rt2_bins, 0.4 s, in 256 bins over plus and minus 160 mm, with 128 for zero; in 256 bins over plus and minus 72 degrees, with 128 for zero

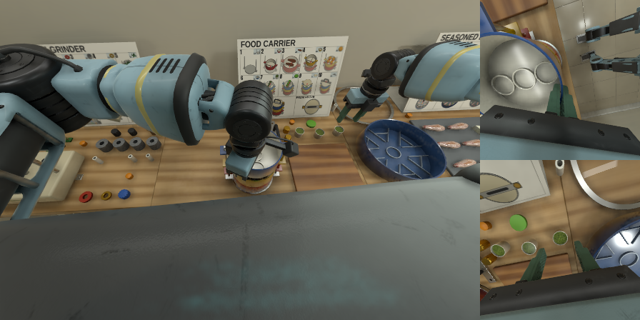R 556 -474 92, 0 0 -100, -4 -100 0, 55. L 334 -40 169, 0 0 -100, -86 52 0, 3. Base. Head -6 60. Camera 149 -7 556, 49 -5 -87, -10 -99 0

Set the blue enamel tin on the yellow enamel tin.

0 128 128 128 128 128 128 127 129 128 121 128 128 128 254 128 128 128 128 128
